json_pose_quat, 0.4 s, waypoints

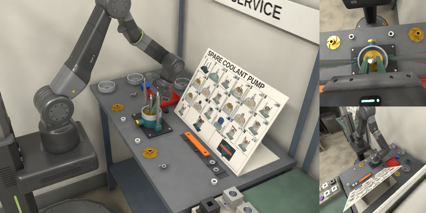R 466 4 79, -47 0 -88, 0 100 0, 20. Base. Camera -43 -1059 873, 38 74 -55, 89 -46 0
{"arm": {"position": [0.466, 0.004, 0.079], "rotation": [0.243, -0.001, -0.970, 0.001], "gripper": 0.020}, "base": [0.000, 0.000, 0.000]}

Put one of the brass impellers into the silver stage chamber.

{"arm": {"position": [0.465, 0.004, 0.077], "rotation": [0.242, -0.001, -0.970, 0.002], "gripper": 0.043}}
